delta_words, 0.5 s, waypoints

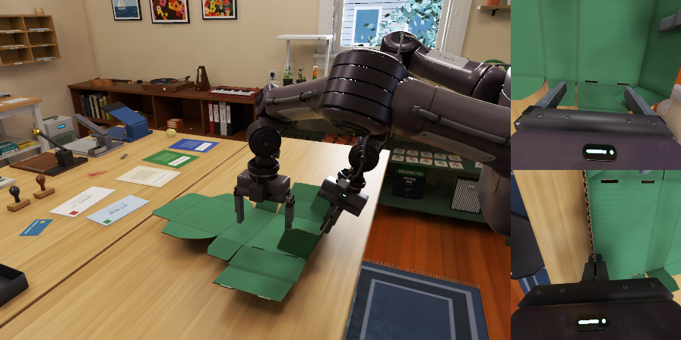R 174 498 769, -37 93 -1, -84 -32 43, 3. L 14 446 710, 0 100 0, 91 0 -41, 110. Base. Camera 1416, -1 40 92, 100 1 0

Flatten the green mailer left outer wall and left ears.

R right 0 tipaway 0 close 2 L left 1 near 16 tipaway 0 B500500500
